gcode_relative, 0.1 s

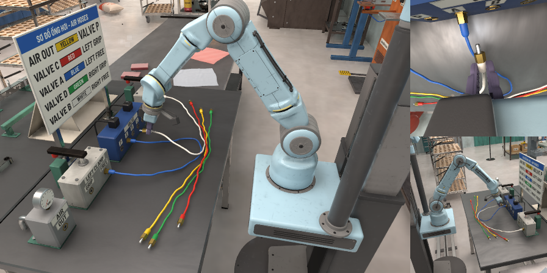R 577 -41 88, 23 2 -97, 8 -100 0, 13. Base. Camera 199 798 692, 16 -80 -58, -98 -20 0

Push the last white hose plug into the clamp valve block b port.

G91 G1 X9.1 Y-7.4 Z-10.9 A0.0 B-0.1 C-1.2 S0.0
